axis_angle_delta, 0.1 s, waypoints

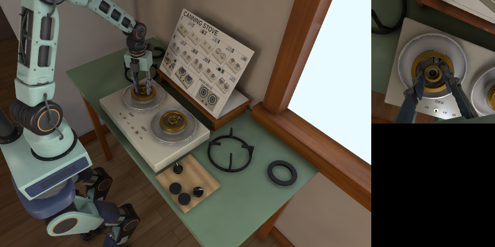R 446 106 112, 0 0 -100, 57 -82 0, 40. Base. Camera 28 -707 895, 42 51 -75, 78 -62 1

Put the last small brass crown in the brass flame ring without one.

position: -0.1 0.0 0.1; rotation: 0.27 -0.47 0.84 0.6; gripper: 3.1
base: 0.0 0.0 0.0
